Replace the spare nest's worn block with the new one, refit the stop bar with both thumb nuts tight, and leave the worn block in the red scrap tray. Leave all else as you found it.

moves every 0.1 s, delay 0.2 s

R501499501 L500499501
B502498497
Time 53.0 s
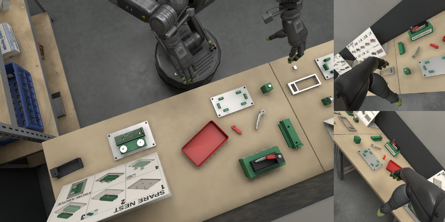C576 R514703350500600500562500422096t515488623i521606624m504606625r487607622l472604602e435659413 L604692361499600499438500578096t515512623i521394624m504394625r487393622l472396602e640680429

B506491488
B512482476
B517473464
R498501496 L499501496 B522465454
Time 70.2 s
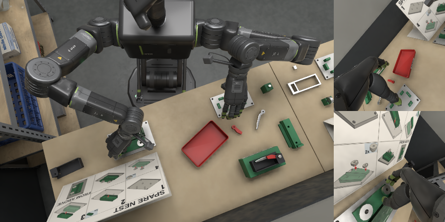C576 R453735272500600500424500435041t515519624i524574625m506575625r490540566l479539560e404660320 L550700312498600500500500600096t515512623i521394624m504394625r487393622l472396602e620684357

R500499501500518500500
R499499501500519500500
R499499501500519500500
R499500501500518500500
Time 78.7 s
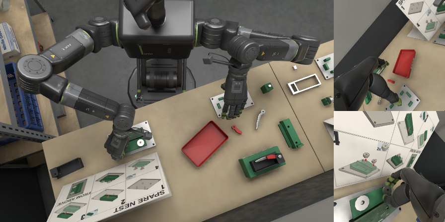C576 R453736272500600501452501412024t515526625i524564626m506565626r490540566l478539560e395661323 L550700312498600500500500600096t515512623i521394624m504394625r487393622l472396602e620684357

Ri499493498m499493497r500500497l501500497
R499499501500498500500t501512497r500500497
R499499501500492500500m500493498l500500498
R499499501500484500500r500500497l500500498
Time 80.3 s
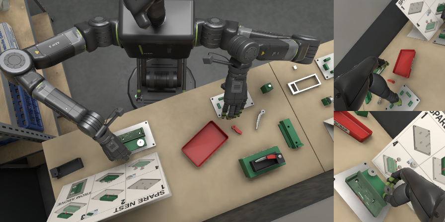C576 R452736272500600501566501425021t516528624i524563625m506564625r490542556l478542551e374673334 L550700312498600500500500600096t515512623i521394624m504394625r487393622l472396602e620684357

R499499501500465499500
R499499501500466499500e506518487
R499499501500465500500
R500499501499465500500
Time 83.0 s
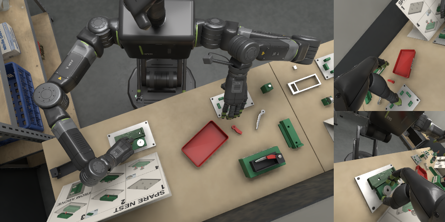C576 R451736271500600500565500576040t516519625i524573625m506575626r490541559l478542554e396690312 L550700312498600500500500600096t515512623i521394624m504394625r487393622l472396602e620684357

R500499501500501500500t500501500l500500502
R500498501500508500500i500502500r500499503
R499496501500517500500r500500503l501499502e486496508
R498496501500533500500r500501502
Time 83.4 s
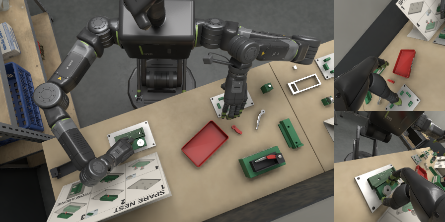C576 R451736271500600500566500575042t515518625i523575626m506576626r490540564l478540558e395690313 L550700312498600500500500600096t515512623i521394624m504394625r487393622l472396602e620684357

R499498501500545500500i500499500e463494525
R499498501499553500500
R499498501499555500500e463488532
R499498501499553499500
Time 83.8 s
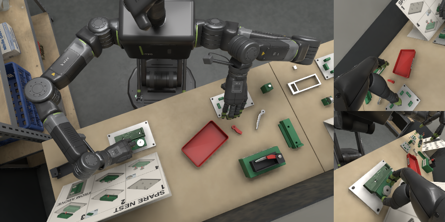C576 R451735271499600501590501544042t515519625i523576626m506576626r490540566l479539560e386689318 L550700312498600500500500600096t515512623i521394624m504394625r487393622l472396602e620684357

R500499501499550499500e478480527
R501498501499546499500e489471522
R501498501500541499500
R501499501500538499500e504468511
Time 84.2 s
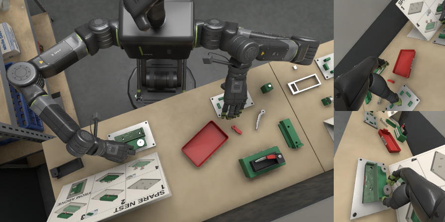C576 R451735272499600501593501464042t515519625i523575626m506576626r490540566l479539560e373679332 L550700312498600500500500600096t515512623i521394624m504394625r487393622l472396602e619684357

R500501501500537500500
R500499501500538500500e508482502
R500498501500539500500e505500494
R499499501500544500500e507513485
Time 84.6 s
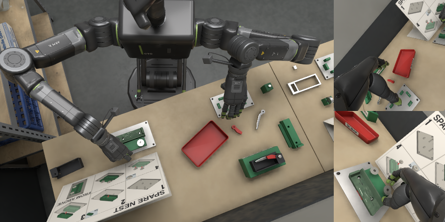C576 R452735272500600501566501425042t515519625i523575626m506576626r490540566l479539560e375670335 L550700313498600500500500600096t515512623i521394624m504394625r487393622l472396602e620684357

R499498500499549500500
R500500500499552500500
R501498500500554501500
R500498501500555501500
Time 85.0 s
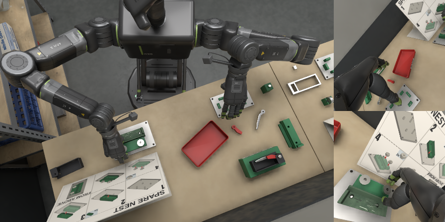C576 R452735273501600501513501401042t515519625i523575626m506576626r490540566l479539560e378671331 L550700312498600500500500600096t515512623i521394624m504394625r487393622l472396602e619685356

R500499501500555501500e549488475
R500499501501555501500e550487479
R499499501501555500500
R499499502501555500500e541502483
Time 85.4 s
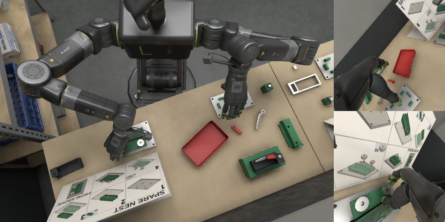C576 R453735271501600500433500425042t515519625i523575626m506576626r490540566l479539560e400665318 L550700312498600500500500600096t515512623i521394624m504394625r487393622l472396602e619684356

R499501502501553501500e540499488
R500501501501542501500e532497493
R500502501500529500500
R499502501500515500500
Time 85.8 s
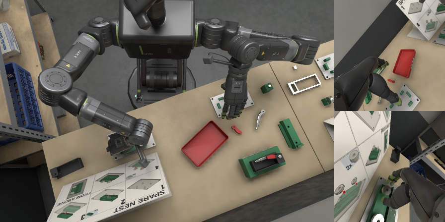C576 R453735271500600500400500490042t515519625i523575626m506576626r490540566l479539560e415664313 L550700312498600500500500600096t515512623i521394624m504394625r487393622l472396602e619684356

R498501501
hold
hold
Rt500503500i500497500m500497500
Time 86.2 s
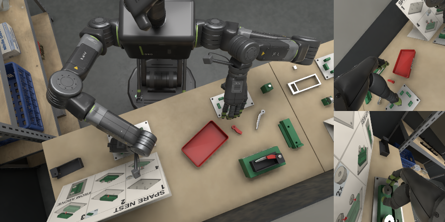C576 R452736271500600500400500510042t515519625i523575626m506576626r490540566l479539560e417666312 L550700312498600500500500600096t515512623i521394624m504394625r487393622l472396602e619684356

Rt500505500i500494500m500494500
Rt500505500i500494500
Rt500505500i500494500m500494500
Rt500505500i500494500m500494500
Rt500505500i500494500m500494500
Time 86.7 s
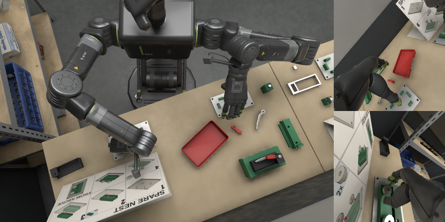C576 R453736271500600500400500510032t515523625i523570626m506571626r490540566l479539560e417666312 L550700312498600500500500600096t515512623i521394624m504394625r487393622l472396602e619684356

Rt500505500m500494500
Rt500504499i500497499m500497499
Rt501511497i499495498m500495497r500500498l500500498
Rt501517495i499492497m500492496r500500497
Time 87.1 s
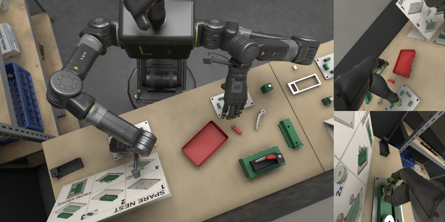C576 R452736271500600500400500509023t515527625i524564626m506565626r490540566l479539560e417666312 L550700312498600500500500600096t515512623i521394624m504394625r487393622l472396602e619684356

Rt501517494i499491497l501500497
Rt501518494i499490497m500490496r500500497
Rt501517495r500500497l501501497
Rr500500497
Rr500500497l500500498
Rr500500497l500500498
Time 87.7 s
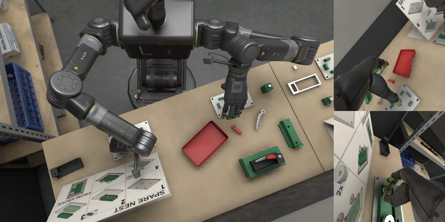C576 R453736271500600500400500509021t515528624i524563625m506565625r490540562l479539556e417666312 L550700312498600500500500600096t515512623i521394624m504394625r487393622l472396602e619684356

R499498501500496500500
R499498501500489500500
R499498501500480499500t502517495r499501498l500501498
R499499501500471499500e485491508
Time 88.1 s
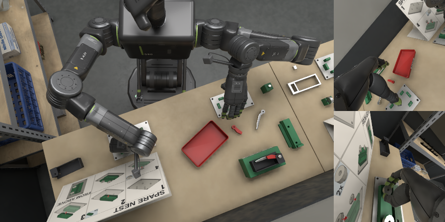C576 R453736271500600500400500508021t515528624i524563625m506565625r491540558l479540553e417665312 L550700312498600500500500600096t515512623i521394624m504394625r487393622l472396602e619684356

R499499501500464499500
R499498501499462500500t500518495r500502499l500501499
R500499501499461500500
R500499501500461500500e472497513
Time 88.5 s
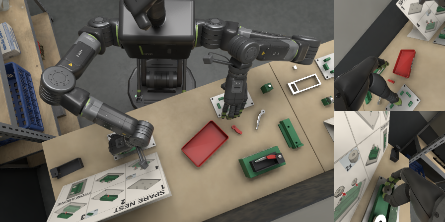C576 R453736271501600501404501471021t517528624i524563625m506564625r490541556l479541551e412663315 L550699312498600500500500600096t515512623i521394624m504394625r487393622l472396602e620684357

R499499501500462500500
R499499501500462500500
R499498501500461499500e465505517
R499498501500461499500
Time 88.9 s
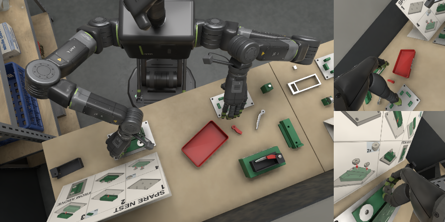C576 R453736272500600500439500421021t516528624i524563625m506564625r490543556l478542550e397662321 L550700312498600500500500600096t515512623i521394624m504394625r487393622l472396602e620684357

R499498501500461499500
R499499501500461500500e468512518
R498499501499461500500
R498499501499461500500
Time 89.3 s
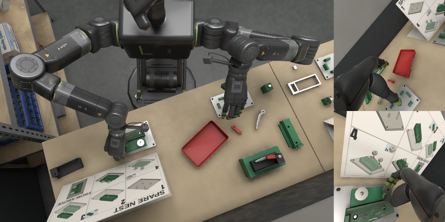C576 R453736272500600501482501402021t516528624i524563625m506564625r490543556l478542550e387665327 L550700312498600500500500600096t515512623i521394624m504394625r487393622l472396602e620684357

R498499501500462499500
R499499500501462499500e484513510
R499499500500462499500
R499499501500461500500
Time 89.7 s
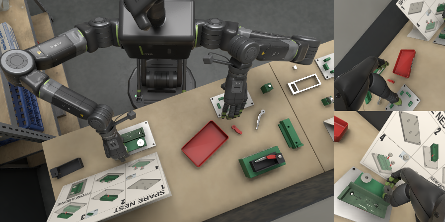C576 R452736272500600500536500407021t517528624i524563625m506564625r490543556l478542550e376671333 L550700312498600500500500600096t515512623i521394624m504394625r487393622l472396602e620684357

R499499501500461500500
R499499501501461499500
R499499501501461499500e504522487
R499499501501461499500
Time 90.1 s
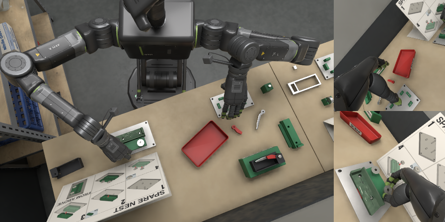C576 R451736272499600500583501444020t517528624i524563625m506564625r490543556l478542550e372681333 L550700312498600500500500600096t515512623i521394624m504394625r487393622l472396602e619685356

R499499501500461500500t498517495
R499499501501461500500e519512479
R499499501501461500500
R499499501501461500500
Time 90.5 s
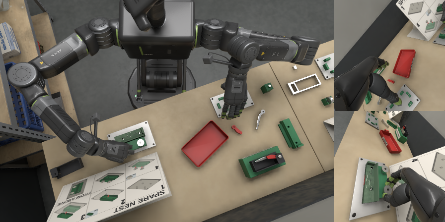C576 R451736272500600500599500488020t517528624i524563625m506564625r490543556l478542550e375686328 L550700312498600500500500600096t515512623i521394624m504394625r487393622l472396602e619685356

R500499501501461500500e530506476
R500499501501460500500
R500499501501464500500
R500498501501471500500
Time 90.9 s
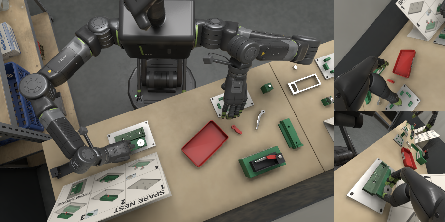C576 R451736271500600500588500548020t516529624i524563625m506565625r490543556l478542550e388690317 L550700312498600500500500600096t515512623i521394624m504394625r487393622l472396602e619684356

R500498501501480501500e520498490
hold
hold
hold
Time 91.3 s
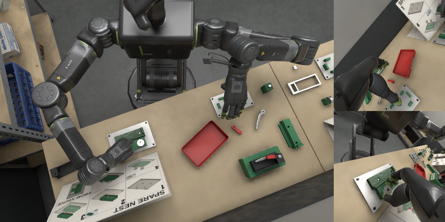C576 R451736271501600500567500574020t516529624i524563625m506565625r490543556l478542550e395691313 L550700312498600500500500600096t515512623i521394624m504394625r487393622l472396602e619684356

R500497501
R500496501
hold
R500496501500500500500
hold
Rt497517495m500491497
hold
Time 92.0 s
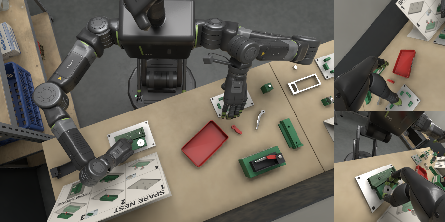C576 R451736271500600500565500576020t516529624i524563625m506565625r490543556l478542550e395690312 L550700312498600500500500600096t515512623i521394624m504394625r487393622l472396602e620684357

Rt499509498i499496499m500495498
Rt501500500i499500500m500499500
Rt501499500i500501500m500501500
Rt500498500i500501500
